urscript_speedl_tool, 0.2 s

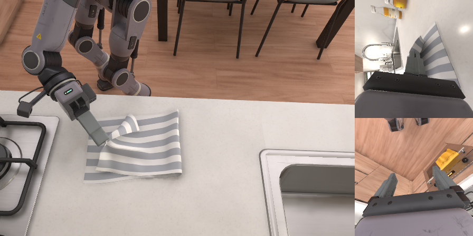R -545 367 854, 0 100 0, 69 0 -73, 94. L -148 530 269, 61 41 -68, -25 91 32, 2. Camera 972, 3 85 52, 100 -3 0

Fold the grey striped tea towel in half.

speedl(in_tool([0.000, 0.000, 0.000, 0.00, 0.00, 0.00]), a=5) # right
rq_move(0) # right
speedl(in_tool([0.000, 0.000, 0.000, 0.00, 0.00, 0.00]), a=5) # left
rq_move(243) # left
